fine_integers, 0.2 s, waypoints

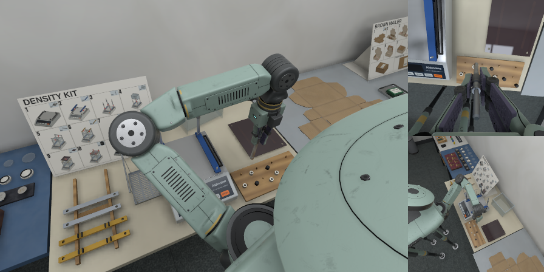R 450 -259 1012, 0 -1 -100, -15 -99 1, 14. Base. Camera 207 156 1542, 51 -40 -76, -60 -80 1
45004,-25907,101233,31255,-2375,4,1356,0,0,0

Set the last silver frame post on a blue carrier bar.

46441,-21550,102233,31135,4323,11,0,7,-2,0
